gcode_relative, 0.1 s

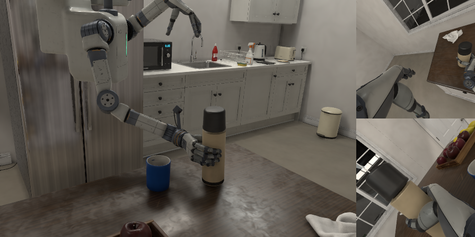R 569 -371 135, 100 -8 0, -8 -100 0, 55, tips 16 13 124, 19 84 125, 3 82 125, -13 84 122, -29 87 109. L 379 -65 477, 0 0 -100, -100 0 0, 96, tips 15 12 123, 21 -106 124, 4 -106 125, -13 -107 122, -28 -104 102. Camera 585 -1290 539, -16 93 -32, 98 18 4

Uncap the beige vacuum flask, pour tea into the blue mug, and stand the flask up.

T1 G91 G1 X-1.4 Y3.1 Z2.9 A0.2 B-0.1 C0.8 S40.0
T1 M100 (thumb) -1.0 -0.8 -0.3
T1 M100 (ring) 0.2 -1.3 -0.4
T1 M100 (little) 0.4 -1.2 -0.3
